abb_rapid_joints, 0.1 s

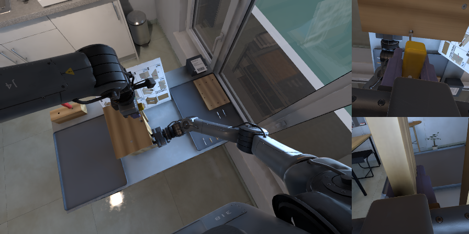R joints 25 18 -65 60 -33 43 9, 390 89 191, 2 100 -1, 100 -2 0, 20. L joints 118 10 -123 102 -58 22 -95, 459 36 436, 0 0 -100, 100 -10 0, 26. Torso joints 659. Base. Camera 209 -21 964, 30 -13 -94, -40 -92 0
T_ROB_R: MoveAbsJ [24.9,17.7,-64.6,60.2,-32.7,43.2,9.1], vmax, fine, tool0;
T_ROB_R: g_MoveTo 20.2;
T_ROB_L: MoveAbsJ [118.0,9.6,-122.6,101.9,-57.8,21.6,-95.1], vmax, fine, tool0;
T_ROB_L: g_MoveTo 25.5;
Set_torso [659.0];
Set_base [0.0,0.0,0.0];

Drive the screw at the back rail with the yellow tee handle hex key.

T_ROB_R: MoveAbsJ [25.1,17.5,-64.9,59.9,-32.9,43.7,9.0], vmax, fine, tool0;
T_ROB_R: g_MoveTo 0.4;
T_ROB_L: MoveAbsJ [115.8,10.7,-119.7,101.1,-61.3,20.3,-70.7], vmax, fine, tool0;
T_ROB_L: g_MoveTo 0.0;
Set_base [0.2,0.1,0.0];
